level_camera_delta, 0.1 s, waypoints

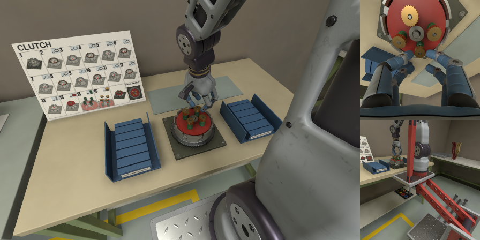R 74 391 421, 14 98 18, -78 0 62, 25, tips 18 -20 147, 18 20 147, -18 20 146, -18 -21 147. Base. Head -19 49. Camera 1374, 0 76 65, 100 0 0

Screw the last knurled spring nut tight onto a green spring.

R490500504500420500499i500499500m500500500r500500500 B500500500 E498500
